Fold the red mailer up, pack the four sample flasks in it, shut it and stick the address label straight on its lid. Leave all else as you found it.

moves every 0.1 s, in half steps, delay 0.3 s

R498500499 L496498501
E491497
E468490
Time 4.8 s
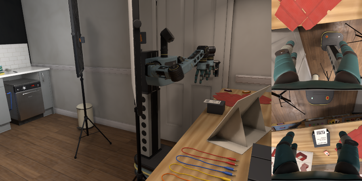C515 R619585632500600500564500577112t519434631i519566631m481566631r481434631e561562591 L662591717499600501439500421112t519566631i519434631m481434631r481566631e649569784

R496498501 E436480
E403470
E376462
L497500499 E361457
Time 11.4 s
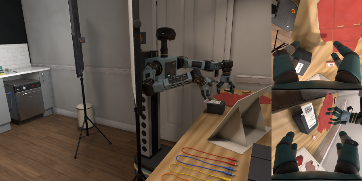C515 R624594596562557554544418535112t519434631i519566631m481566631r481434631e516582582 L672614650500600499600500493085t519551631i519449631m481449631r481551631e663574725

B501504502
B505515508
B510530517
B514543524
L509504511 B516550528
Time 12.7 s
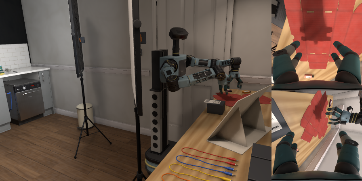C515 R665594627555557561540418541112t519434631i519566631m481566631r481434631e558582599 L705614686499600498600501506085t519551631i519449631m481449631r481551631e687574759

hold
hold
hold
hold
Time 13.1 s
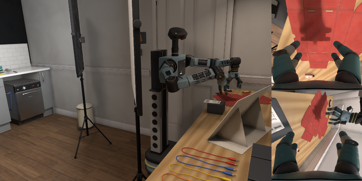C515 R663594626555556561539417540112t519434631i519566631m481566631r481434631e558582599 L704614685500600499600500506085t519551631i519449631m481449631r481551631e687574759

hold
hold
hold
E509504
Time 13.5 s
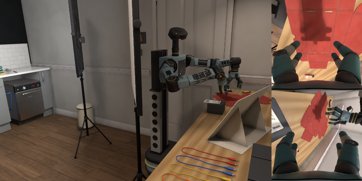C515 R663594626555557561539418541112t519434631i519566631m481566631r481434631e558582599 L704614685500600499600500506085t519551631i519449631m481449631r481551631e687574759

E533513
E566526
E599539
E623548
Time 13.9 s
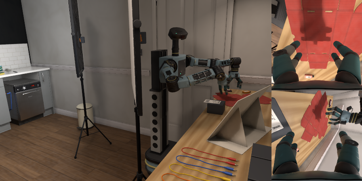C515 R663594626555557561539418541112t519434631i519566631m481566631r481434631e558582599 L704614685500600499600500506085t519551631i519449631m481449631r481551631e687574759

E633551
E626549
E605541
E571528
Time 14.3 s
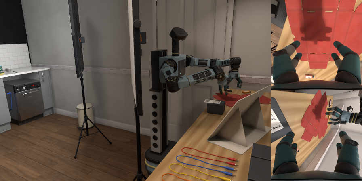C515 R663594626555557561539418541112t519434631i519566631m481566631r481434631e558582599 L704614685500600499600500506085t519551631i519449631m481449631r481551631e687574759

hold
hold
hold
hold
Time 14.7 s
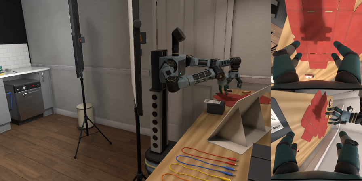C515 R663594626555557561539418541112t519434631i519566631m481566631r481434631e558582599 L704614685500600499600500506085t519551631i519449631m481449631r481551631e687574759

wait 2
L499502502
L501518504
L502536506
L504558507
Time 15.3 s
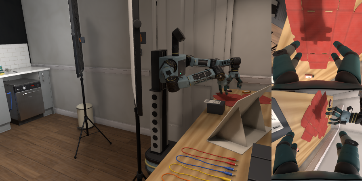C515 R663594626555557561539418541112t519434631i519566631m481566631r481434631e558582599 L704614685500600499600500506085t519551631i519449631m481449631r481551631e687574759

L504572507
L504580505
L504582505
L504574505
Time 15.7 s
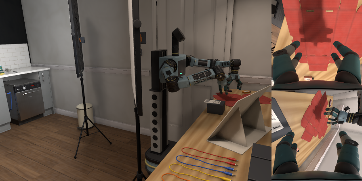C515 R663594626555557561539418541112t519434631i519566631m481566631r481434631e558582599 L705619685500600499600500506085t519551631i519449631m481449631r481551631e686576760

L502560506
L499538504
hold
hold
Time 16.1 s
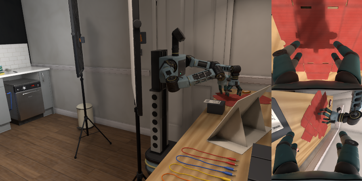C515 R663594626555557561539418541112t519434631i519566631m481566631r481434631e558582599 L706632686499600499600501506085t519551631i519449631m481449631r481551631e685581760

L499500502
hold
hold
L499500502
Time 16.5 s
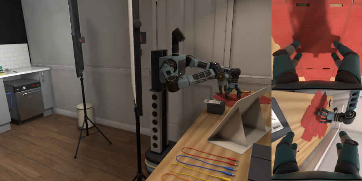C515 R663594626555557561539418541112t519434631i519566631m481566631r481434631e558582599 L706638686500600499600500506085t519551631i519449631m481449631r481551631e685583761

L499504502
L499506502
L501508502
L500508500
L500508500
L498508501
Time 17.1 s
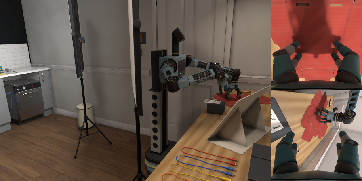C515 R663594626555557561539418541112t519434631i519566631m481566631r481434631e558582599 L706638686500600499600500506085t519551631i519449631m481449631r481551631e685583761

L498508501
L498508501
L498508501
L499498502
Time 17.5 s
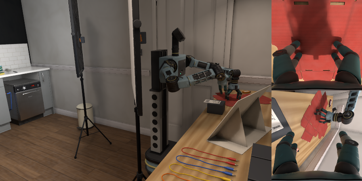C515 R663594626555557561539418541112t519434631i519566631m481566631r481434631e558582599 L706640686500600499600500506085t519551631i519449631m481449631r481551631e685584761

hold
hold
hold
hold
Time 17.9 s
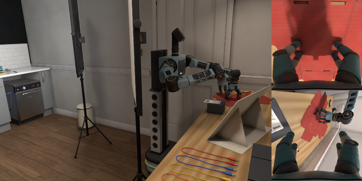C515 R663594626555557561539418541112t519434631i519566631m481566631r481434631e558582599 L706640686500600499600500506086t519551631i519449631m481449631r481551631e685584761

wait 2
L500502500
L498504501
L490504501500504500500
L482504503500506500500
L476504503500510500500
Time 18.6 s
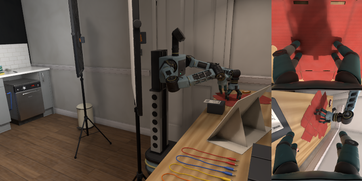C515 R663594626555557561539418541112t519434631i519566631m481566631r481434631e558582599 L706640686500600499600500506086t519551631i519449631m481449631r481551631e685584761

L472504504500510500500
L468504506500512500500
L466504506500514500500
L464504507500514500500
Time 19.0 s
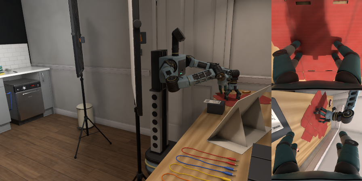C515 R663594626555557561539418541112t519434631i519566631m481566631r481434631e558582599 L704640686500600499600500502086t519552631i519449631m481450631r481552631e685584761

L464504507500516500500m500498500
L463504509500516500500
L466504511500518500500i500499501
L467504514500518500500m500498501
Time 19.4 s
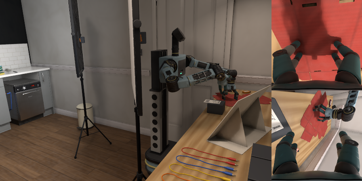C515 R663594626555557561539418541112t519434631i519566631m481566631r481434631e558582599 L698640687500600498600500495086t519552631i519450631m481450631r481552631e684585763

L467504516500518500500t500499501
L468504518500518500500t500499500i500497500m500500501
L468504520499518498500m500501500
L470504520499518498500i500496500
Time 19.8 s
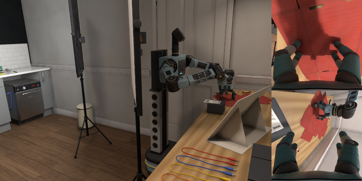C515 R663594626555556561539417541112t519434631i519566631m481566631r481434631e558582599 L693640688499600498599500485084t519551631i519451631m481448631r481552631e684585765

L470504520500518500500
L470504520500518500500t500501500m500500499
L472504519500518500500
L474504518499518498500
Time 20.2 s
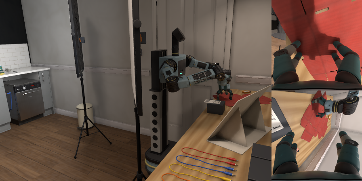C515 R663594626555556561539417541112t519434631i519566631m481566631r481434631e558582599 L688640691500600498597500475084t519550631i519450631m481449632r481552631e684585768

L474504518499518498500i500498499
L474504518500518500500
L476502518500516500500
L480502517500514500500t500498500
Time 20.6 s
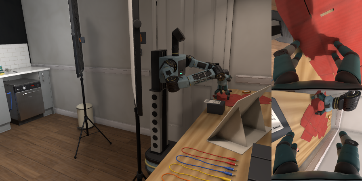C515 R663594626555556561539417541112t519434631i519566631m481566631r481434631e558582599 L684640693499600499594500465086t519551631i519449632m481449631r481552631e684585771

L481502514500514500500i500501500
L483502513500514500500r500498500
L483502513501512502500t500498501r500498501
L485502513501510502500t500498501i500501500
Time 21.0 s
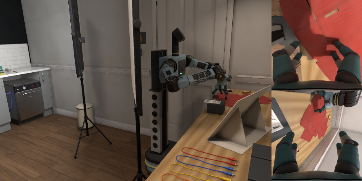C515 R663594626555557561539418541112t519434631i519566631m481566631r481434631e558582599 L680640696500600498590499456089t519552631i519447631m481449631r481552631e684585774

L486504510502508501500
L492504507502506501500t500497501
hold
L497504503501502502500r500496500
